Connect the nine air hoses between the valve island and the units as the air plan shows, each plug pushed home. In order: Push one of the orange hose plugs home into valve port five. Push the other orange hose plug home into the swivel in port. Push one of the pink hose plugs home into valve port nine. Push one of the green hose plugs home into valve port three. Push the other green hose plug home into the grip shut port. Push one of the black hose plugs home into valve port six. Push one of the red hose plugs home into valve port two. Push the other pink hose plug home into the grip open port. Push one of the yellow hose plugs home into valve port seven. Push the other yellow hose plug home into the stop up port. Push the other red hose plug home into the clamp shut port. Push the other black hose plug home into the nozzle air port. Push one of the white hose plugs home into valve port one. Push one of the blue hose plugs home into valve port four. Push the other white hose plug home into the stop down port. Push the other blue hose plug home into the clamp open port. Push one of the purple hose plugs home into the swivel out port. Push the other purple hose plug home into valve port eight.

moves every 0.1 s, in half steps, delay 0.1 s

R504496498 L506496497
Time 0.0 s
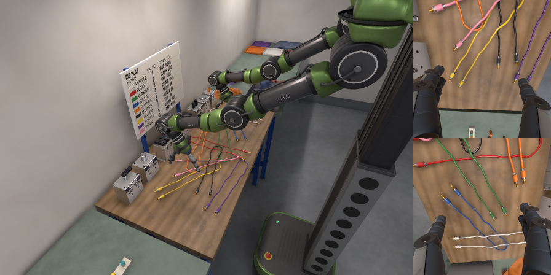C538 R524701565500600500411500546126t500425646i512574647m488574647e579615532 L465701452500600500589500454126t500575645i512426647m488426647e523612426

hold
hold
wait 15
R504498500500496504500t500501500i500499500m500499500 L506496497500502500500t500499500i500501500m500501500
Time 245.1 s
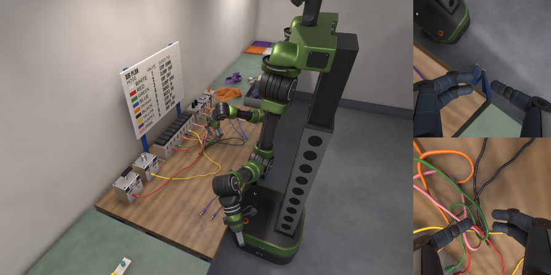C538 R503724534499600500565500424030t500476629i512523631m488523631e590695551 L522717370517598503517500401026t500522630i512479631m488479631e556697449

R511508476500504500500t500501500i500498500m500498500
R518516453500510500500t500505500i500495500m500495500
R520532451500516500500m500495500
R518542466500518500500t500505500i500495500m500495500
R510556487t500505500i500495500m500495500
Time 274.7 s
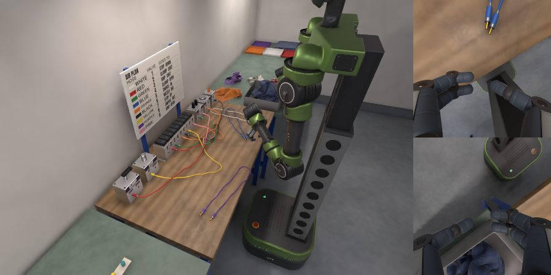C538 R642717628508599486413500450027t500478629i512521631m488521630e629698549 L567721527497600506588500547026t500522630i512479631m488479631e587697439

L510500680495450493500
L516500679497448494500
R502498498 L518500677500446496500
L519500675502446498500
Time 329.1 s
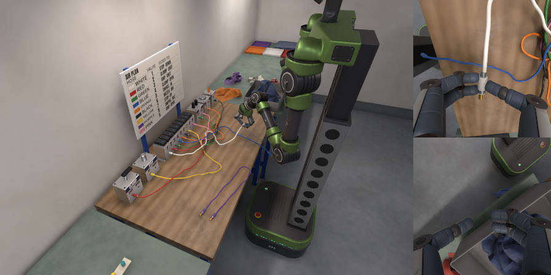C538 R662717669509599485413500450027t500478629i512521631m488521630e637696590 L548716548496600503415495553008t500512627i512488630m488488630e592698464

L355500399499438506500
L355500399499438506500
L355498399499438506500
L355498399499438506500
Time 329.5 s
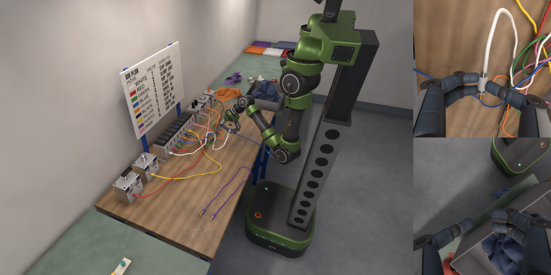C538 R662717669509599485413500450027t500478629i512521631m488521630e637696590 L524716533494600502403494521008t500512627i512488630m488488630e593698466

L355498401499438506500t500489495i500511493
L353498401497438506500
L353498401497438506500
L351498401497438504500
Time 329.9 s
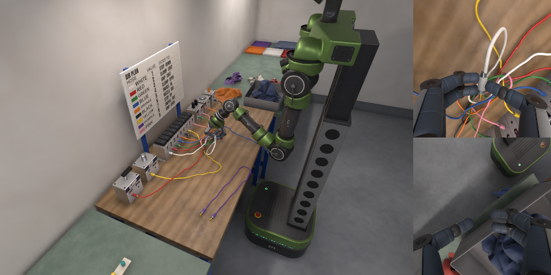C538 R662717669509599485413500450027t500478629i512521631m488521630e637696590 L501715518492600499401492488008t500512628i512488630m488488630e586698473

L349498402497438504500
L347498402496438502500
L343498402496436502500
L341500401497436504500
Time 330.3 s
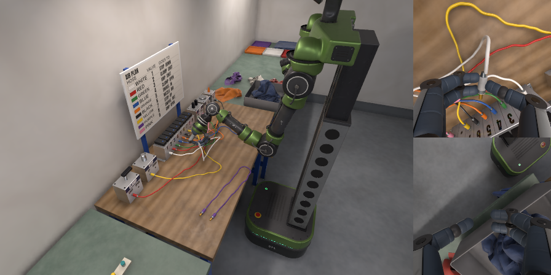C538 R662717669509599485413500450027t500478629i512521631m488521630e637696590 L478715502492600495411490456008t500513628i512488630m488488630e570696480

L340502399497436506500
L344512396495440507500
L354528397497444506500
L372550407497452506500
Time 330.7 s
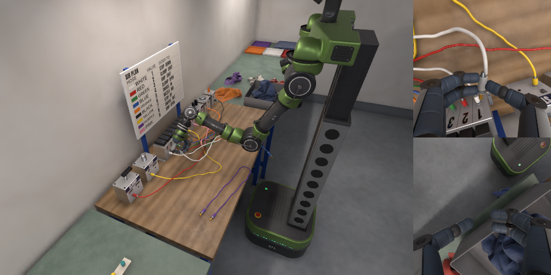C538 R662717669509599485413500450027t500478629i512521631m488521630e637696590 L453716487493599491432488428008t500513628i512488630m488488630e548688482

L394574422499462506500
L421578447500474504500
L450570470500484502500
L472548487
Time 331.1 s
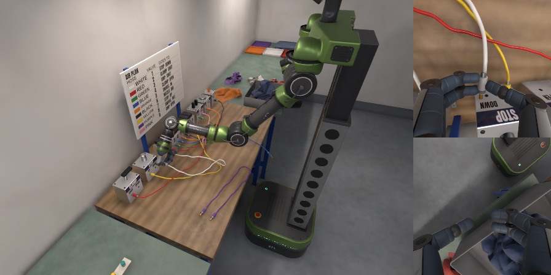C538 R662717669509599485413500450027t500478629i512521631m488521630e637696590 L434726474493599488450486414008t500513628i512488630m488488630e532678481

hold
L496510499
hold
hold
